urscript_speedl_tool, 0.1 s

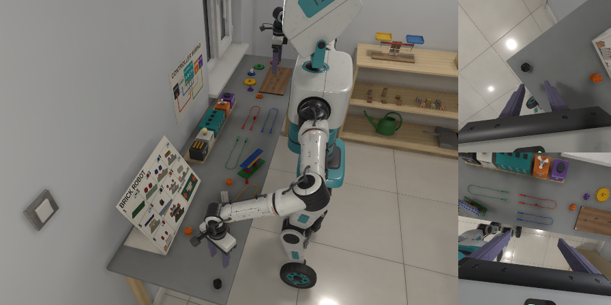R 228 802 1572, 0 100 0, 27 0 96, 128. L -64 1063 609, 0 100 1, -73 0 69, 52. Base. Camera 1897, -2 67 74, 100 3 0

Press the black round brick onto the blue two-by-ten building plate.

speedl(in_tool([0.000, 0.000, 0.000, 0.00, 0.00, 0.00]), a=5) # right
rq_move(0) # right
speedl(in_tool([0.126, -0.069, 0.104, 0.04, -0.02, 0.06]), a=5) # left
rq_move(151) # left
set_base([0.000, 0.000, 0.00])
